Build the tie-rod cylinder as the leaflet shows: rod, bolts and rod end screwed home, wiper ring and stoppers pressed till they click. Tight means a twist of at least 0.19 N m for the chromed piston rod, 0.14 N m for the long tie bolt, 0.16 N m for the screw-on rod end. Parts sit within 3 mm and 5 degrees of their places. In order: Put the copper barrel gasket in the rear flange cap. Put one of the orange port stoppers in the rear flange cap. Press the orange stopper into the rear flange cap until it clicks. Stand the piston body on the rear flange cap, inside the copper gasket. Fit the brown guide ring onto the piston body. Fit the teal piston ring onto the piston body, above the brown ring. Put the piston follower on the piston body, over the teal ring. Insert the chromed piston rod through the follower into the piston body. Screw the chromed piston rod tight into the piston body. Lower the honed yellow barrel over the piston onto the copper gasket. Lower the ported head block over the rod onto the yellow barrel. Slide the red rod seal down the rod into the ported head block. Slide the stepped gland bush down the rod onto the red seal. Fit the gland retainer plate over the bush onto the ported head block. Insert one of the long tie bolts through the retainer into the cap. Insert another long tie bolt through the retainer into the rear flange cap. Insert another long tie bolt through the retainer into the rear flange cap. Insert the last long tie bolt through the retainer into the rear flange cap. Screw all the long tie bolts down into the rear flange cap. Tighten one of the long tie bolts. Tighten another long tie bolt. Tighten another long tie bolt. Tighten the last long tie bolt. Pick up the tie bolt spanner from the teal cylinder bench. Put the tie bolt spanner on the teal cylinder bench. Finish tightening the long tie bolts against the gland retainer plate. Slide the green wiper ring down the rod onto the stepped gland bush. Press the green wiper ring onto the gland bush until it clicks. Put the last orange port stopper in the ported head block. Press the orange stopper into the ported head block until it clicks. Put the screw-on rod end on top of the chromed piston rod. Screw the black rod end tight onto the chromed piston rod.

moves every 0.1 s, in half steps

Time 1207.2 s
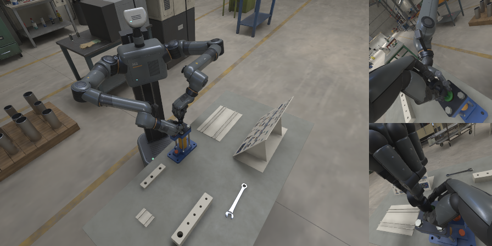C545 R479708452552554566572515432008t516528623i525561624m506545563r486543556e356653466 L480690454495600498586506551011t519474624i525435626m506456568r487458560e537642548

L498500500500518500500m500500503r500501503
L498502500500520500500t498496499m500500503
L498502502500516500500r500501502
Lm500500502
hold
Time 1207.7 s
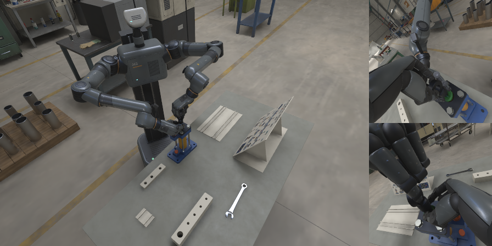C545 R479708452552554566572515432009t516528623i525561624m506545563r486543556e356653466 L480690454494600499591506541012t518474624i525435626m506456572r487460564e536644545

Lr500500501
L500500500t500496500i500505499
hold
Li500504499r500500499
Lt499496499
hold
L500502500t498492498i499508498
L502504500t499488497i499512496m500500497r500499498
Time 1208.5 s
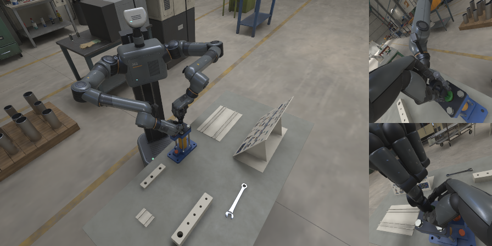C545 R479708452552554566572515432008t516528623i525561624m506545563r486543556e356653466 L480690454494600499591506541012t519474624i525434626m506456572r487460563e536644545

Li499513496r500500497
L502504500m500500497r500500497
L504504499m500500497r500500497
L502504500
L502504500m500500497r500499497
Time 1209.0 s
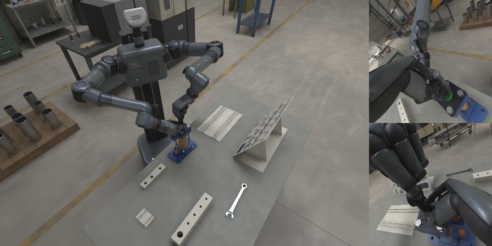C545 R479708452552555566572515432008t516528623i525561624m506545563r486543556e356653466 L480690454494600499591506541006t519470623i525439624m506456567r487459559e536644545

Lt499492498m500500497
Lm500500497r500499498
Lm500499498r500499499
Lr500499499
hold
hold
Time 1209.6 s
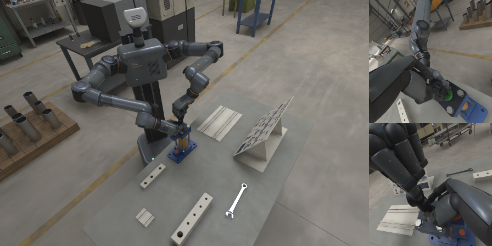C545 R479708452552554566572515432008t516528623i525561624m506545563r486543556e356653466 L480690454494600499591506541008t520471623i525437625m506455564r486457556e536644545

L500504500500506500500
L500504500500510500500
L500506500502510500500
L500504502502510500500
L500504502500508500500
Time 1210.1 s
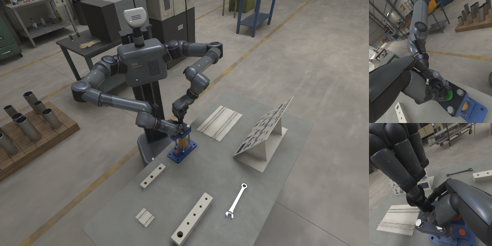C545 R480708453552554566572515432008t517528624i525561624m506545563r486543556e356653466 L480690454494600499594506535009t520471623i525436625m506455564r486457556e535645544

hold
hold
hold
hold
L500500500500500500500t499492498
hold
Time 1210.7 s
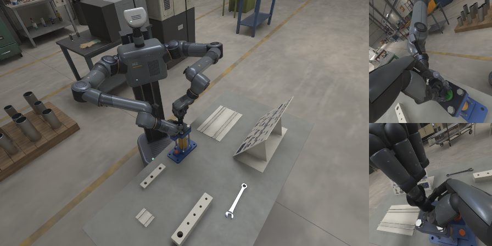C545 R480708453552554566572515432008t517528624i525561624m506545563r486543556e356653466 L480690454494600499594506535008t519470623i525437625m506455564r486457556e535645544

hold
hold
L500500500500500500500
hold
Rt506540481 Lt498491498
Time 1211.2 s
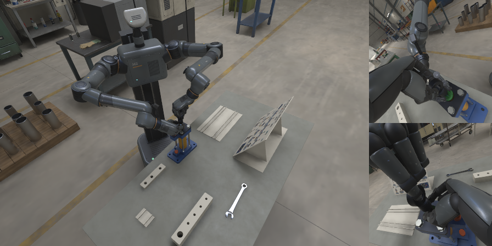C545 R480708453552555566572515432008t517528624i525561624m506545563r486543556e356653466 L480690454494600499593506535009t520471623i525436625m506455564r486457556e535645544

hold
hold
hold
hold
hold
